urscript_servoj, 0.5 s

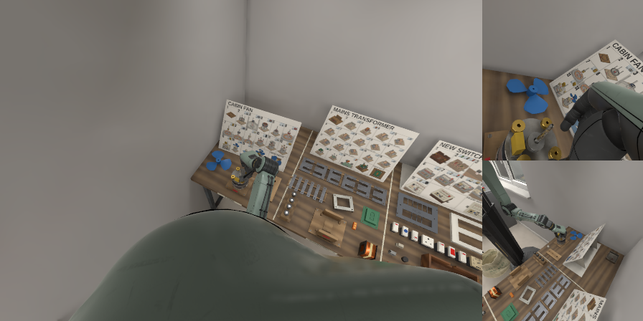R joints 33 6 91 27 -66 -40, 569 -193 129, 5 5 -100, 100 5 5, 30, tips 19 23 149, 20 91 150, 8 53 89, -14 49 80. Torso joints 834. Base. Head -17 57. Camera 96 -21 1001, 52 -16 -84, -30 -95 0
servoj([0.5757, 0.1057, 1.5808, 0.4658, -1.1517, -0.6896])
rq_move(189)
set_thumb([0.019, 0.023, 0.149])
set_index([0.020, 0.091, 0.150])
set_middle([0.008, 0.053, 0.089])
set_ring([-0.014, 0.049, 0.080])
set_torso([0.834])
set_base([0.000, 0.000, 0.0000])
set_head([-0.3024, 1.0005])

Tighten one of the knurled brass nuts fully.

servoj([0.5935, 0.1277, 1.5363, 0.4974, -1.1622, -0.8282])
rq_move(211)
set_thumb([0.019, 0.030, 0.149])
set_index([0.020, 0.081, 0.150])
set_middle([0.008, 0.053, 0.090])
set_ring([-0.014, 0.048, 0.080])
set_base([0.000, 0.000, 0.0001])
